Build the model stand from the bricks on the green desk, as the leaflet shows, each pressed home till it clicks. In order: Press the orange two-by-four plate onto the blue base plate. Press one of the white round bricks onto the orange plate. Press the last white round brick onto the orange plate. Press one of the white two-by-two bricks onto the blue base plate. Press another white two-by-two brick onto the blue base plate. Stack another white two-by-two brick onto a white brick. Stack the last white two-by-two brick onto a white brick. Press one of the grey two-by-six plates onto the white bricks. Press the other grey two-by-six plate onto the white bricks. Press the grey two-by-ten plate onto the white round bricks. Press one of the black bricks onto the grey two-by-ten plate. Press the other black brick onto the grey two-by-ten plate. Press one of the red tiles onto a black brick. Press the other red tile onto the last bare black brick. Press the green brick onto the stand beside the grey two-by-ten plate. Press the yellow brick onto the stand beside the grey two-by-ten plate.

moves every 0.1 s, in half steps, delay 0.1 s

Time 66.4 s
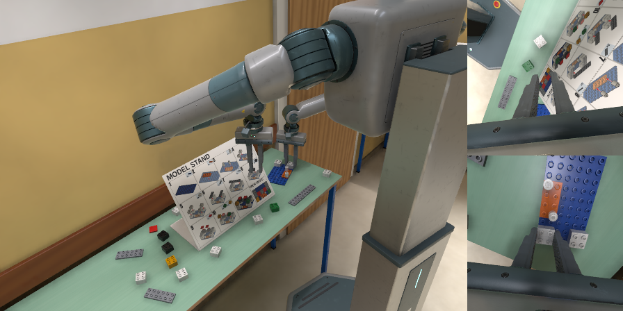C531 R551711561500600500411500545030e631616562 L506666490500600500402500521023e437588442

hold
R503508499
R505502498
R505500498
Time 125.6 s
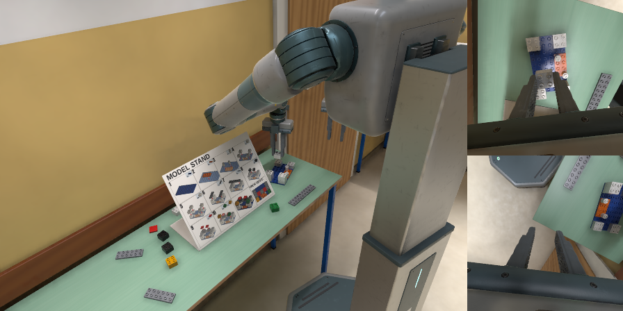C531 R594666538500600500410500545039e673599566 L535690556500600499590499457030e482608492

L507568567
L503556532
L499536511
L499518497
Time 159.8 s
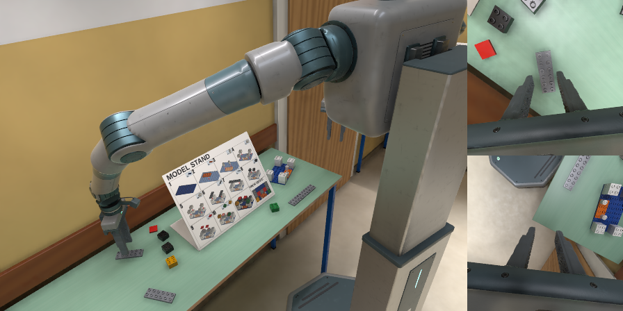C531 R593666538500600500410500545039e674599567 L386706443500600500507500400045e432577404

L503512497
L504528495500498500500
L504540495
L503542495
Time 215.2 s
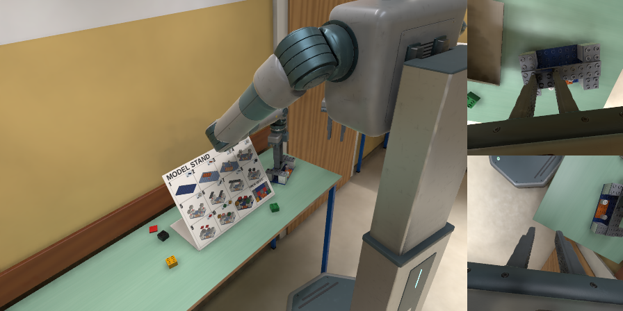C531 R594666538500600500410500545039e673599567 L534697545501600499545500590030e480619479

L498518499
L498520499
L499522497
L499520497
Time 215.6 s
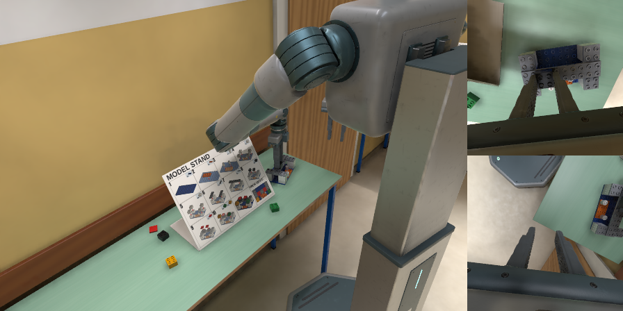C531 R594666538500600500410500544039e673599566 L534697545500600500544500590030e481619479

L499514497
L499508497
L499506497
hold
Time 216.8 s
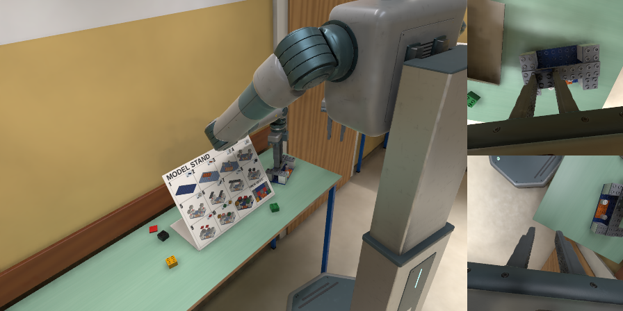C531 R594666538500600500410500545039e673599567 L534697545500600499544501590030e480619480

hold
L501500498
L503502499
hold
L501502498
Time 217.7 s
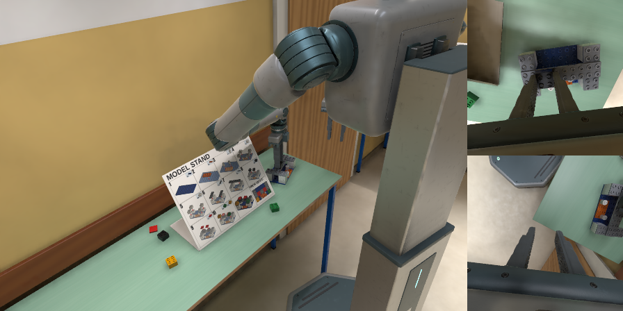C531 R594666538500600500410500545039e673599566 L534698545500600499544501590030e481619480

L498516499
L498518499
L498516499
L498514499
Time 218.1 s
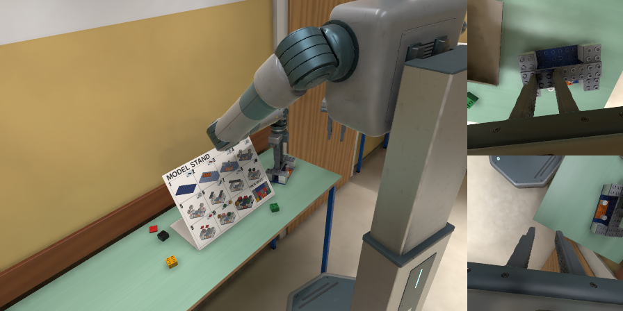C531 R594666538500600500410500544039e673599566 L534698545500600499544501590030e481619480

L498508499
L499500497
hold
hold
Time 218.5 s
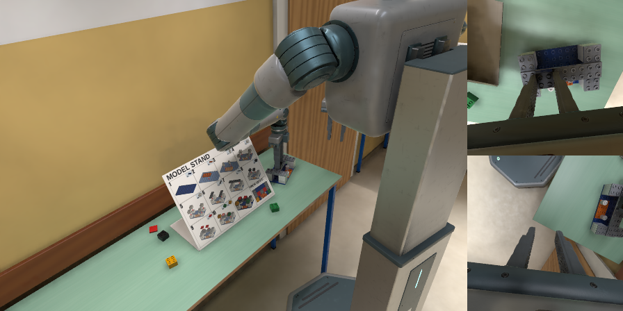C531 R594666538500600500410500545039e673599566 L534698545500600499544501590030e481619480

hold
hold
hold
L499498497
L499498497500500500515
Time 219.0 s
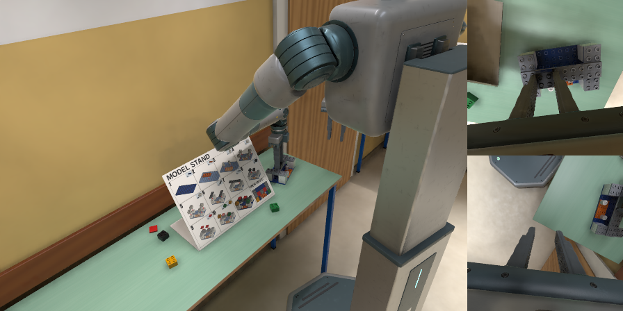C531 R594666538500600500410500545039e673599567 L534698545500600499544501590030e481619480

L499498497500500500509
hold
L499496497
L499492497
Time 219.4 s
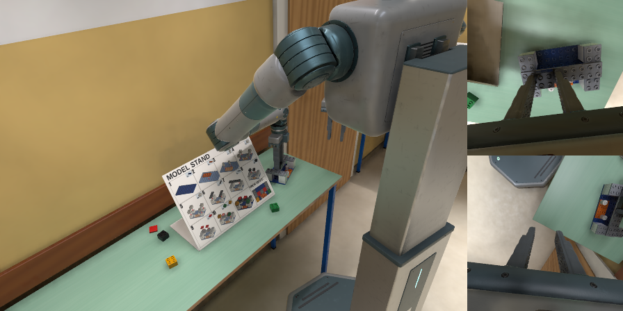C531 R594666538500600500410500545039e673599567 L534699545500600499544501590039e481619480

L499474497
L501458498
L501460498
L499478497502502501500
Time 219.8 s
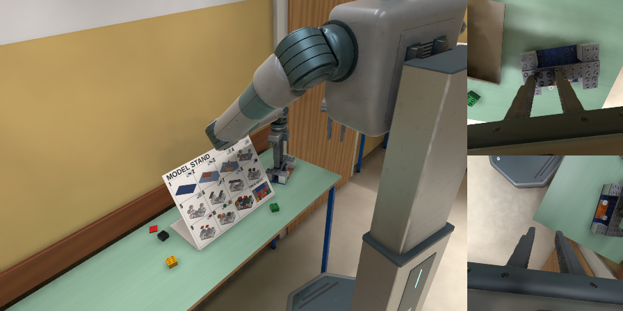C531 R594666538500600500410500544039e673599567 L534695545500600499544501590039e480618480

hold
L496498498
hold
L499498497500500500461
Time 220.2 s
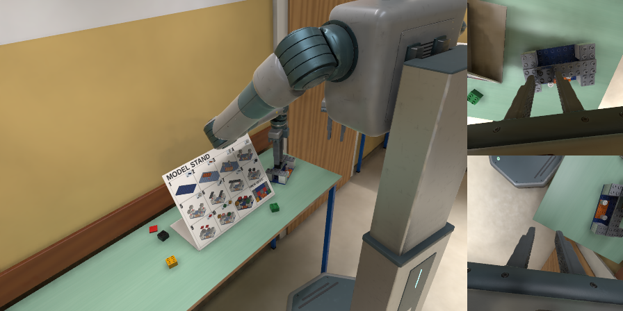C531 R594666538500600500410500545039e673599566 L534692545500600500545500590039e479617481

hold
hold
hold
hold
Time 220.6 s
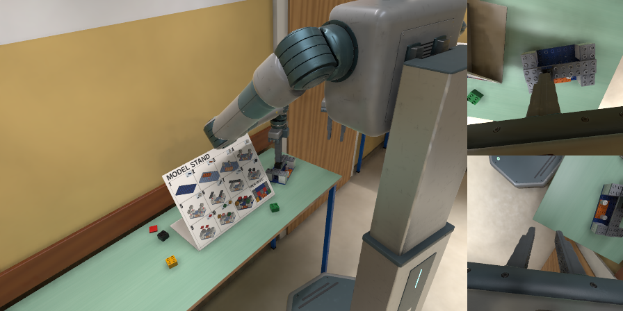C531 R594666538500600500410500545039e673599566 L534692545500600500545500590000e479617481

L499504497
L499510497
L499514497
L499516497
L501516498
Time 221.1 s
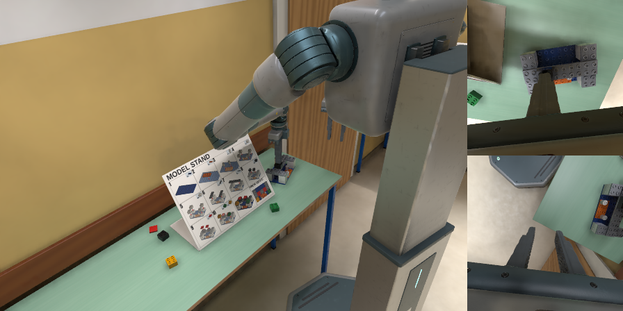C531 R594666538500600500410500545039e673599566 L534694545500600500545500590000e480618481

L501516498
hold
L501514498
L499504497
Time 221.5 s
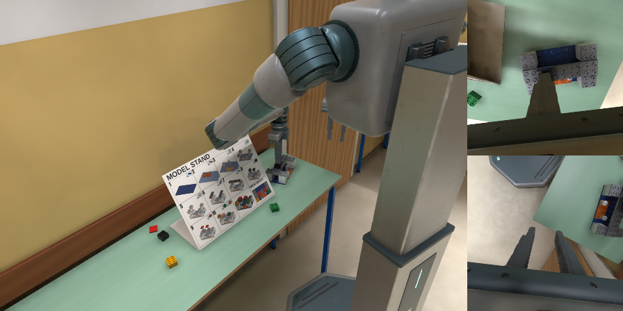C531 R594666538500600500410500544039e673599566 L534694545499600500545500590000e480618481

L499496497
L499492497
hold
hold
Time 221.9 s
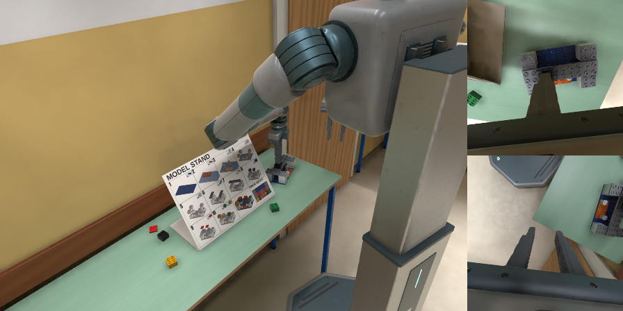C531 R594666538500600500410500545039e673599567 L534694545500600500545501590000e480618481

hold
hold
L497472497500498500540
L492440494501496498540
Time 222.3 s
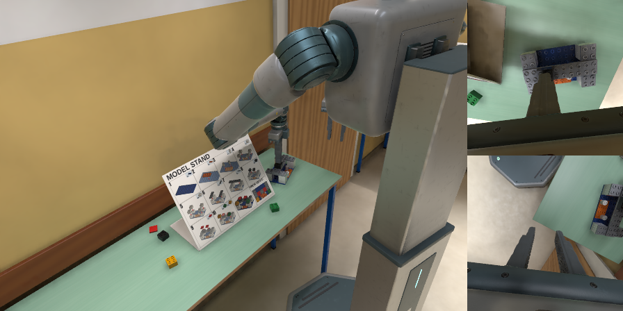C531 R594666538500600500410500545039e673599567 L534694545499600500545500590000e480618481

L481404484501492498539
L467386471501488498500
L452382456498484499500
L437388446498480499500
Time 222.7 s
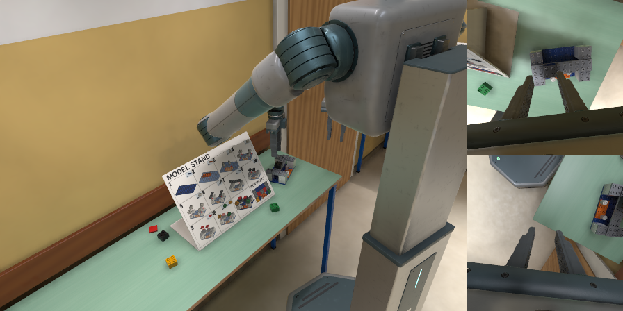C531 R594666538500600500410500545039e673599566 L531681543500600500541499591045e474614480

L427398440497474497500e423454458
L419406436497470497500e410436452
L414412434497466497500e410432443
L409416429497464497500e416438430
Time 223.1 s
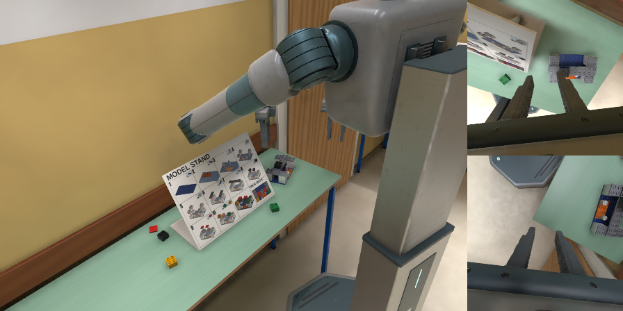C531 R594666538500600500410500545039e674599566 L518660533502600500525499597045e461606473

L406424428498462495500
L402432426498462495500
L398436424498460495500
L397440422497462497500
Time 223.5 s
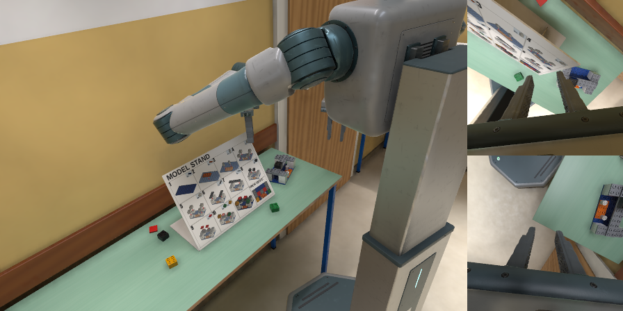C531 R594666538500600500410500545039e674599566 L504649522504600501506499600045e446596458

L397444422497462497500
L397450424499462497500
L395456423500462496500
L393462422500462496500
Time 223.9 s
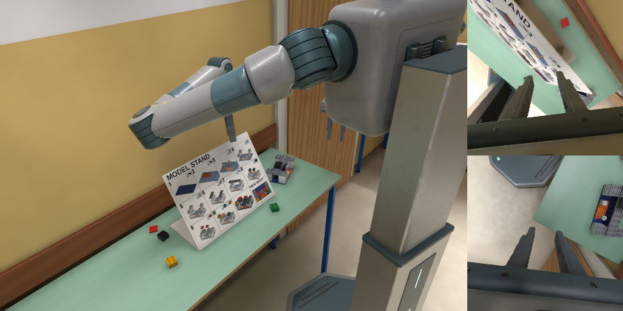C531 R594666538500600500410500545039e674599566 L483638508507600502480500598045e436588438

L393466422500462496500
L392470424502462496500e482432373
L395476423502462496500e490430374
L397480424502462496500e499436378
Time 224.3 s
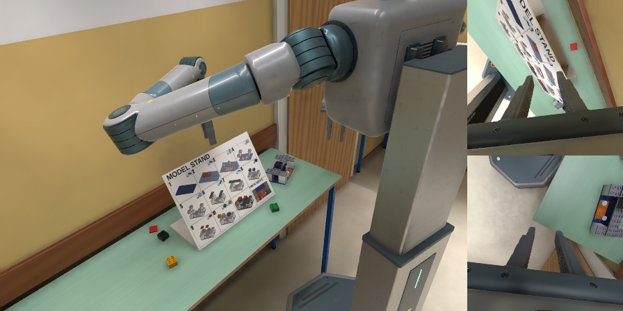C531 R594666538500600500410500545039e674599566 L464632495509600504458500591045e431578415

L397482422501462498500
L392480424501464498500
L389482420501466498500
L388490418501468498500
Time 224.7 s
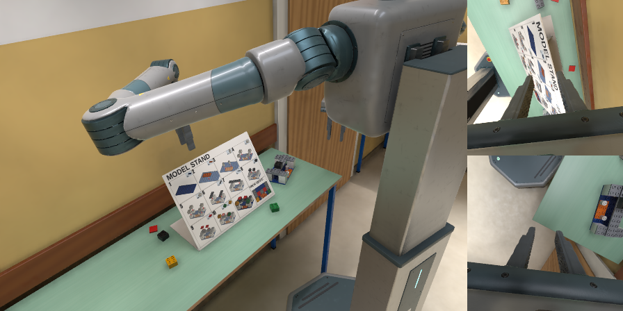C531 R593666538500600500410500545039e673599567 L445630482510599507439500579045e431566394

L388500418503472499500
L389514420503478499500
L397530424502484501500
L409548429500488500500
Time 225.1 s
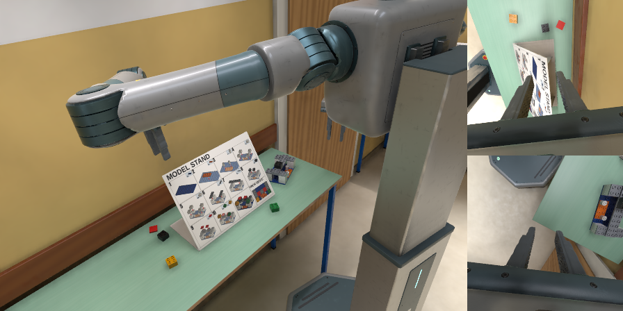C531 R593666538500600500410500545039e673599567 L428630469510599510428500569045e435553379

L436576448
L461604469
L483624485501498503500
L494632493
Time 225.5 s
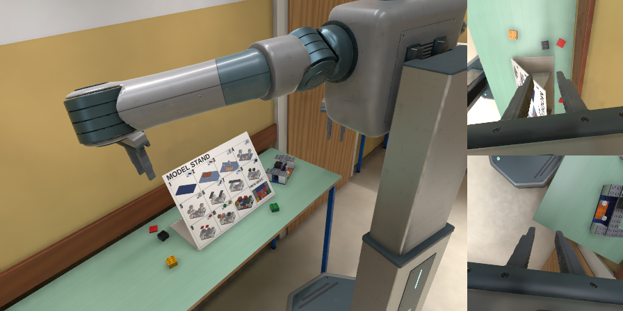C531 R593666538500600500410500545039e673599567 L414645460510599510424501565045e436551376

L502630496
L505628498
L504630500
L503634503
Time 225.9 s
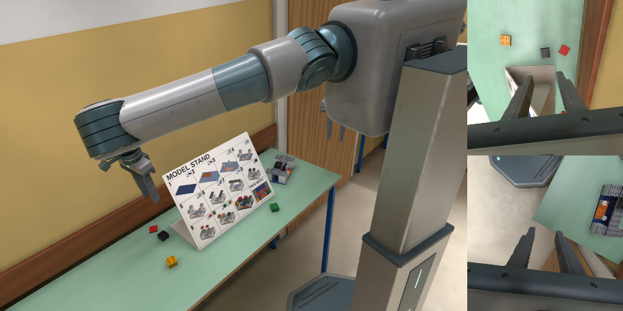C531 R593666538500600500410500545039e673599567 L414668459510599511424501565045e435561380

L501636503
L499634502e505584546
L501628498499500502500
L500616500
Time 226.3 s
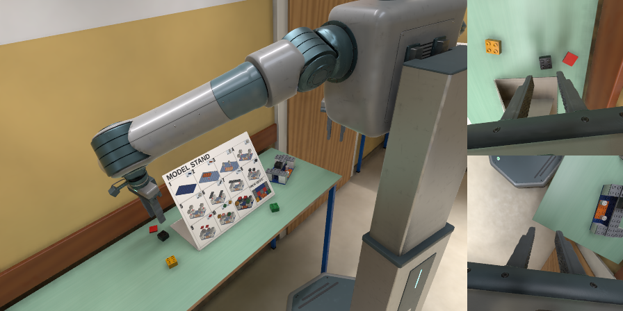C531 R593666538500600500410500544039e673599567 L414692459510599511424501565045e436575387

L501578498
L503538499
hold
hold
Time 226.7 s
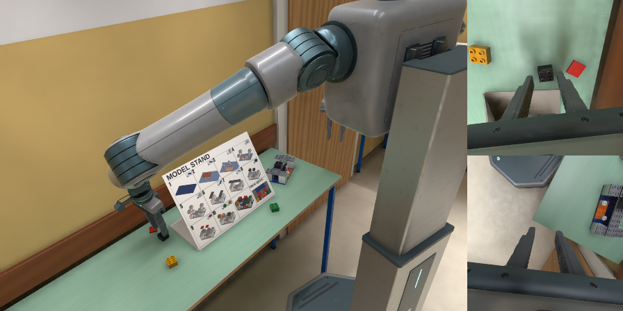C531 R593666538500600500410500545039e673599567 L413705459510599510424501565045e437585392

hold
hold
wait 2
L504496502
hold
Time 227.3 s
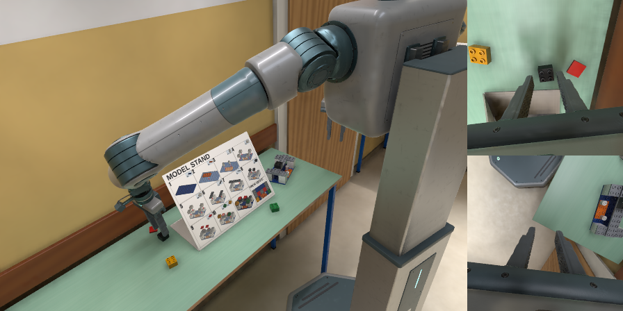C531 R593666538500600500410500545039e673599567 L413705459509599510424500565045e437585392

hold
hold
L504510502
L505524504
L504536506
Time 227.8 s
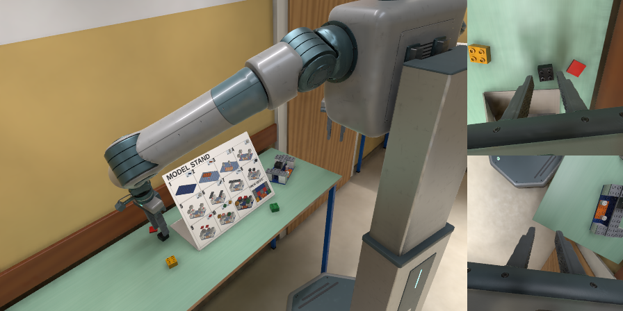C531 R593666538500600500410500545039e673599567 L414705460509599511424500565045e437586392

L502538505
L501528503
L500516500
hold
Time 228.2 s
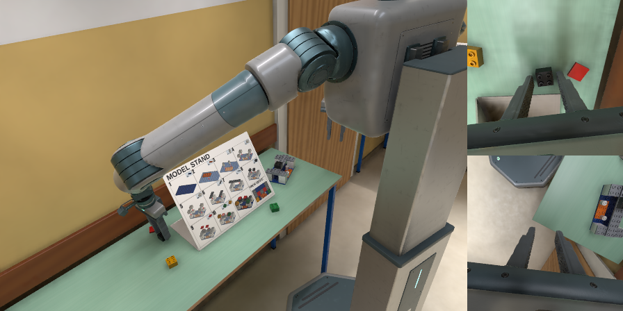C531 R593666538500600500410500545039e673599567 L414711461509599511424500565045e439591395

hold
hold
L503496499500502500460
L503496499500502500460
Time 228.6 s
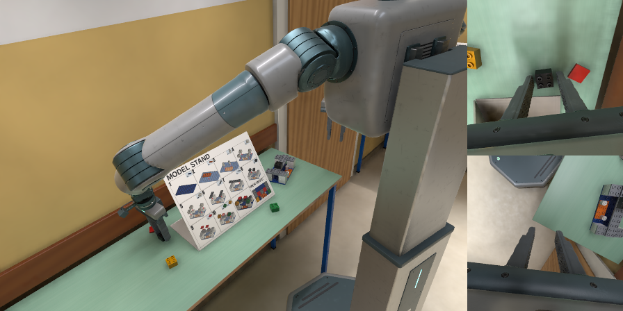C531 R593666538500600500410500544039e673599567 L414713461509599510424500565045e439591396

L503496499500500500470
hold
L503498499
hold
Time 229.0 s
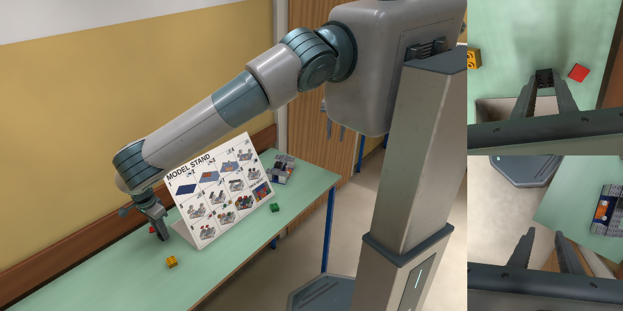C531 R593666538500600500410500545039e673599567 L414712461509599510424500565030e439591396

hold
L503450497
L503402497
L502364496
L505358498
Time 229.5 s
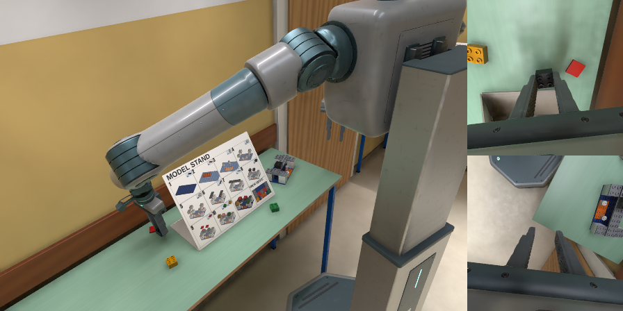C531 R593666538500600500410500544039e673599567 L414703460509599510424500565030e438587393

L504360502
L501360503
L503360503
L504358502
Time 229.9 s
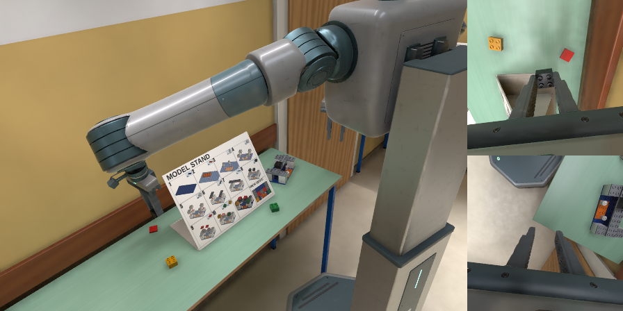C531 R593666538500600500410500545039e673599567 L414679461509599510424500565030e435571385

L509356500
L510354498
L506354496
L500356496
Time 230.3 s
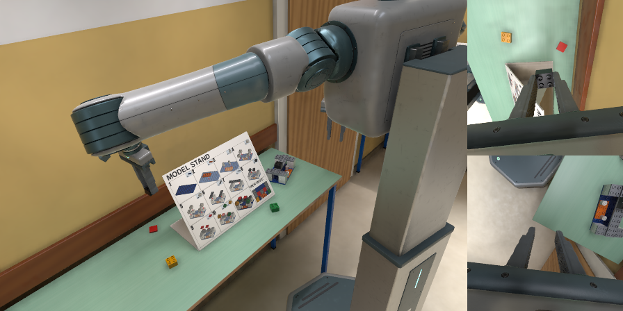C531 R593666538500600500410500545039e673599567 L414655461509599511424500565030e435558379

L496358498
L502360501
L520368514500502500500
L540382532500504500500
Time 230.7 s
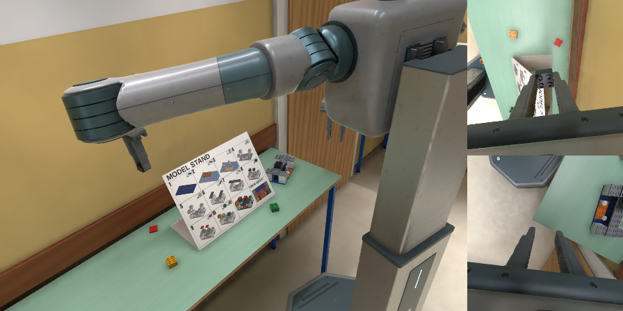C531 R593666538500600500410500545039e673599567 L414630461509599511424500565030e437549375

L567412555500506500500
L585442573498510499500
L601470582498514499500
L606488584501518498500e474560580
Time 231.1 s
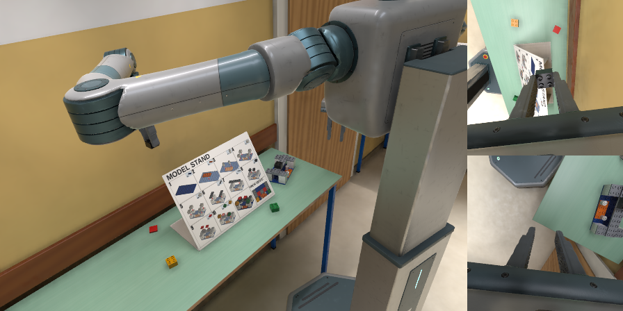C531 R594666538500600500410500545039e673599567 L425616470509599510427500568030e435550378

L614500583501522498500
L616506582501526498500
L621510582500530500500
L616512582500532500500
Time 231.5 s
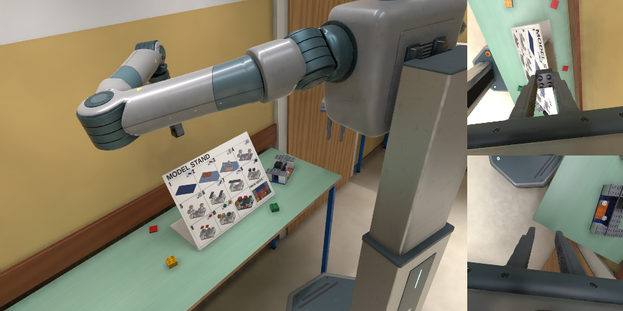C531 R593666538500600500410500545039e673599567 L444616485511599509437500577030e431561393

L614518586500534500500
L611524589501534498500
L609530588501534498500
L606534586503534499500
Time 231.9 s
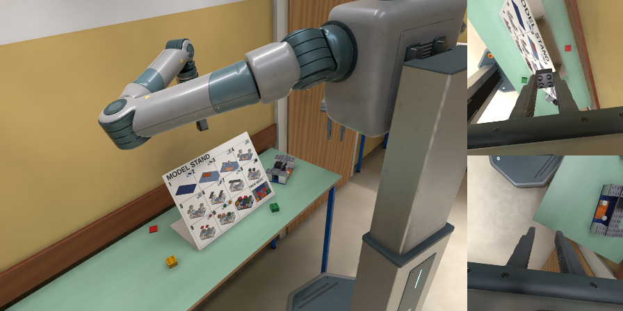C531 R593666538500600500410500545039e673599567 L463620500512599506453501589030e430573414

L605538582502534501500
L607540578502534501500e528534625
L609544575500534500500e530520622
L609546575500534500500e536520618
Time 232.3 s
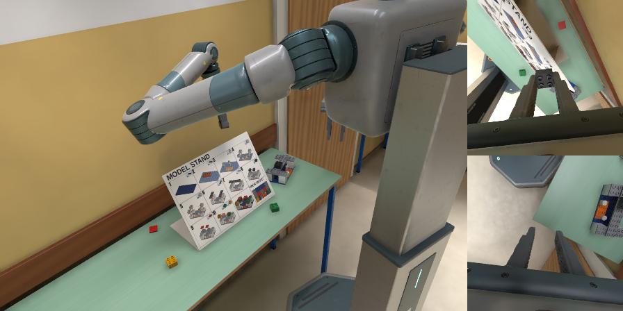C531 R594666538500600500410500545039e673599567 L482627514513599503473500596030e434583437

L608546576501534498500
L605548577503534499500
L601552573503534499500
L595558570503534499500
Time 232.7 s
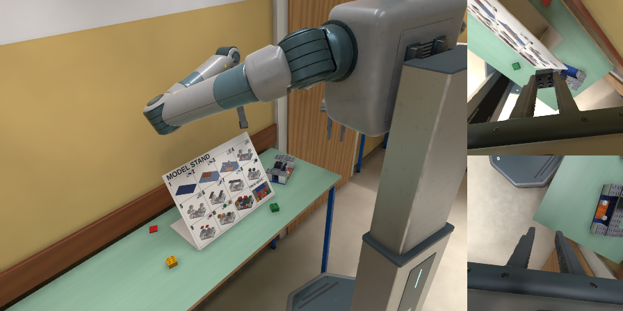C531 R594666538500600500410500545039e673599566 L500635528514599500493501600030e441587458

L592564569502534501500
L592568569502534501500
L590574568502534501500
L587580569503534499500
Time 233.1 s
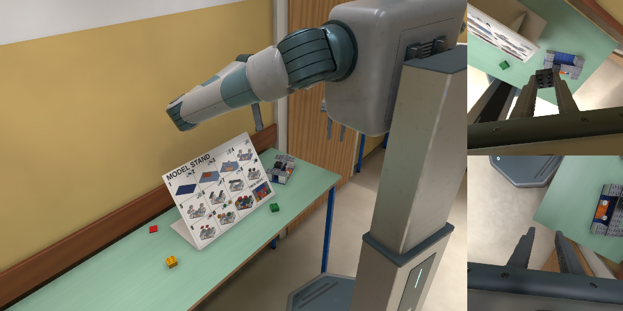C531 R594666538500600500410500545039e673599566 L516647540514599497514501599030e454594474

L581586564503532499500
L574592559503530499500
L567600555504524500500
L561608550503520499500
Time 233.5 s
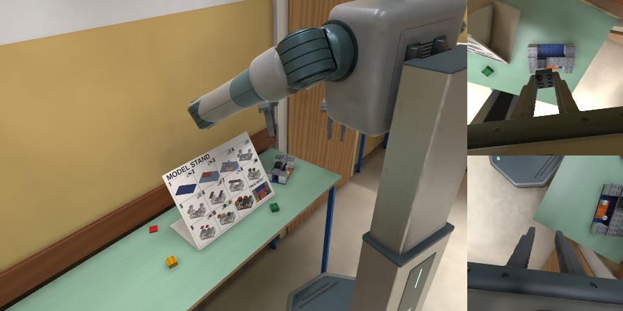C531 R594666538500600500410500545039e673599566 L530662551514599494533501594030e468600487

L553618542502516501500
L545624532502514501500
L531620519
L515604511504504500500
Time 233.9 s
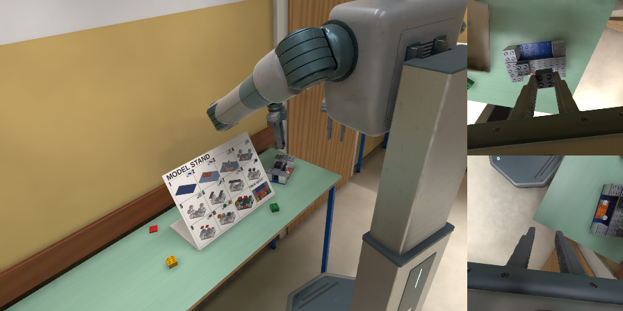C531 R594666538500600500410500545039e673599566 L540683559513599492543501590030e482607493

L504568502
L498532499
L497508497502500501500
hold
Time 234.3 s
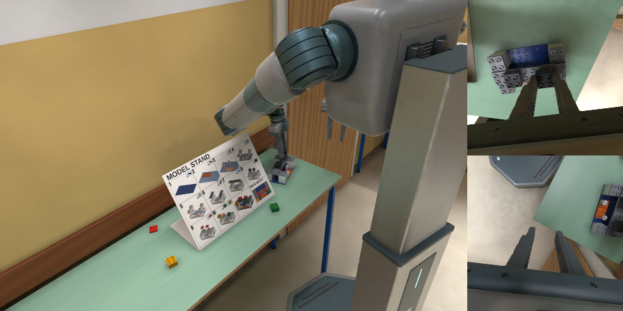C531 R594666538500600500410500544039e673599566 L542694560513599494543500590030e488612493

hold
hold
hold
L497498497
L495498496
